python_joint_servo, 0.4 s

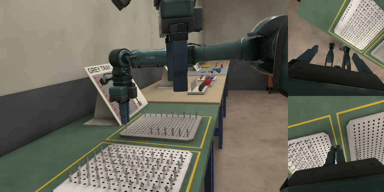R joints 85 39 -83 81 -95 92 -120, 542 -226 92, 1 0 -100, -33 -95 0, 7. L joints 112 37 -84 106 -68 102 -108, 397 126 268, 0 0 -100, 0 -100 0, 110. Torso joints 381. Base. Camera 436 520 319, 5 -98 -19, -100 -4 -7
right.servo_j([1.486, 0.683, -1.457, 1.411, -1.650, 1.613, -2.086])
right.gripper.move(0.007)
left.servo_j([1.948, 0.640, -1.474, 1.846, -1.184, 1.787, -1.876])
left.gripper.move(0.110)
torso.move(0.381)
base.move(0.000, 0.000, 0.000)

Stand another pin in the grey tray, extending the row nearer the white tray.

right.servo_j([1.431, 0.931, -1.456, 1.648, -1.651, 1.584, -2.106])
right.gripper.move(0.000)
left.servo_j([1.947, 0.640, -1.475, 1.845, -1.185, 1.788, -1.877])
